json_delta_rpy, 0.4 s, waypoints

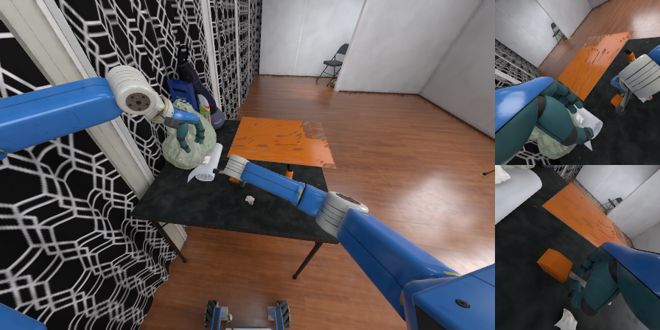R 629 10 764, 0 0 -100, 92 -39 0, 0, tips 18 35 106, 19 56 107, 6 44 65. L 569 174 1023, 0 0 -100, -90 43 0, 40, tips 15 -19 124, 21 -74 125, 4 -75 125. Base. Head 0 43. Camera 137 2 1336, 73 0 -68, 0 -100 0

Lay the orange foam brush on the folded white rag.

{"right": {"position": {"x": -0.1, "y": -2.8, "z": 6.8}, "rotation": {"roll": -0.1, "pitch": -0.3, "yaw": 0.5}, "thumb": {"thumb_x": 0.7, "thumb_y": 2.7, "thumb_z": -1.4}, "index": {"index_x": 0.8, "index_y": -2.2, "index_z": -1.0}, "middle": {"middle_x": 0.0, "middle_y": 0.0, "middle_z": -0.1}}, "left": {"position": {"x": 0.1, "y": 0.4, "z": -0.2}, "rotation": {"roll": 0.1, "pitch": 0.0, "yaw": 0.0}, "thumb": {"thumb_x": 0.1, "thumb_y": 0.3, "thumb_z": 0.0}, "index": {"index_x": 0.0, "index_y": -0.1, "index_z": 0.0}, "middle": {"middle_x": 0.0, "middle_y": -0.1, "middle_z": 0.0}}, "head": {"pan": -0.1, "tilt": 0.0}}
